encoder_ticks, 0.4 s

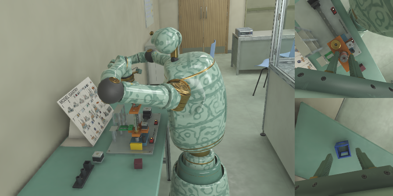R joints 113 54 -116 62 -103 91 26, 594 -484 62, 1 0 -100, -74 -67 0, 64. L joints 130 45 -88 135 -85 99 -76, 317 121 233, -14 -16 -98, -71 71 -1, 27. Torso joints 217. Base. Camera 51 1217 704, 17 -91 -37, -99 -15 -8
3338,2663,725,2752,876,3082,2344,64,3528,2559,1043,3579,1085,3171,1189,27,217,0,0,2048

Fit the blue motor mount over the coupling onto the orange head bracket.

3307,2657,733,2742,883,3055,2354,64,3547,2562,1055,3558,1101,3200,1161,27,217,0,0,2048
